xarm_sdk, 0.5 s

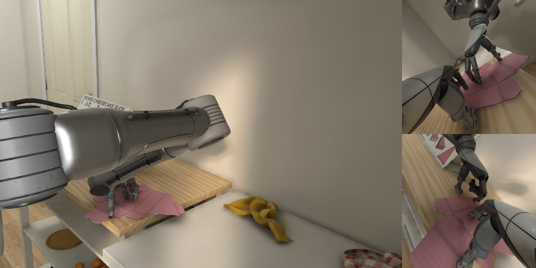R 572 84 15, 3 0 -100, 97 25 3, 104, tips 9 -10 133, 25 112 135, 6 113 135, -11 113 131. L 669 161 24, -2 -34 -94, 6 94 -34, 29, tips 15 -19 122, 17 -82 124, 7 -47 80, -11 -43 72. Base. Camera -103 -596 527, 84 48 -27, 51 -86 6
right.set_servo_cartesian([571.7, 83.6, 15.4, 178.4, 0.4, 104.3])
right.set_gripper_position(850)
right.move_thumb(8.9, -9.5, 132.9)
right.move_index(24.9, 112.3, 134.9)
right.move_middle(6.2, 113.3, 135.4)
right.move_ring(-11.4, 113.1, 131.3)
left.set_servo_cartesian([669.1, 160.7, 24.2, -160.0, 0.1, 176.5])
left.set_gripper_position(240)
left.move_thumb(14.5, -19.0, 122.0)
left.move_index(16.8, -82.1, 123.7)
left.move_middle(6.7, -47.0, 80.3)
left.move_ring(-10.7, -43.4, 71.6)
base.move(0.0, 0.0, 0.0)

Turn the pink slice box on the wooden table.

right.set_servo_cartesian([570.1, 86.8, 23.9, 180.3, 0.2, 102.2])
right.set_gripper_position(787)
right.move_thumb(9.9, -6.0, 132.9)
right.move_index(24.9, 112.2, 134.9)
right.move_middle(7.3, 100.3, 137.3)
right.move_ring(-11.4, 113.0, 131.4)
left.set_servo_cartesian([670.2, 160.4, 23.6, -159.9, 0.0, 176.5])
left.set_gripper_position(239)
left.move_thumb(14.7, -19.1, 122.3)
left.move_index(16.8, -82.3, 123.7)
left.move_middle(6.7, -47.0, 80.4)
